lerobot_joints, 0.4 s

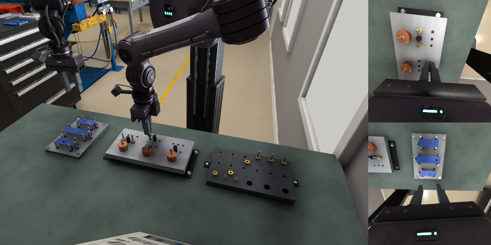R joints 120 62 -129 120 -73 6 125, 403 -284 183, 0 0 -100, 34 -94 0, 34. L joints 90 12 -113 104 -68 -6 104, 370 2 81, 0 0 -100, -97 -23 0, 5. Torso joints 832. Base. Camera 824 395 571, -69 -38 -61, -49 87 0
{"right_j1.pos": 120.2, "right_j2.pos": 62.0, "right_j3.pos": -129.1, "right_j4.pos": 120.2, "right_j5.pos": -72.8, "right_j6.pos": 5.8, "right_j7.pos": 124.5, "right_grip.pos": 31, "left_j1.pos": 90.0, "left_j2.pos": 11.8, "left_j3.pos": -112.8, "left_j4.pos": 103.8, "left_j5.pos": -67.6, "left_j6.pos": -5.6, "left_j7.pos": 104.5, "left_grip.pos": 4, "t1.pos": 832.1, "forward.pos": 0.0, "left.pos": 0.0, "turn_left.pos": 0.0}

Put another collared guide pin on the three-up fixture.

{"right_j1.pos": 120.2, "right_j2.pos": 62.0, "right_j3.pos": -129.1, "right_j4.pos": 120.2, "right_j5.pos": -72.8, "right_j6.pos": 5.8, "right_j7.pos": 124.5, "right_grip.pos": 31, "left_j1.pos": 89.8, "left_j2.pos": 11.9, "left_j3.pos": -112.9, "left_j4.pos": 104.0, "left_j5.pos": -67.5, "left_j6.pos": -5.8, "left_j7.pos": 104.4, "left_grip.pos": 0, "t1.pos": 832.1, "forward.pos": -0.1, "left.pos": 0.1, "turn_left.pos": 0.0}
